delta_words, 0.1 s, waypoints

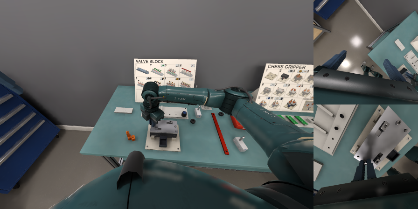R -23 455 315, 0 100 0, 70 0 -71, 8. L -460 185 217, -13 97 22, 87 0 50, 110. Base. Head -10 45. Camera 1394, 0 71 71, 100 0 0

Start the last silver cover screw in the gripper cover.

R left 1 down 2 near 1 cw 30 close 8 L right 1 away 1 E503499
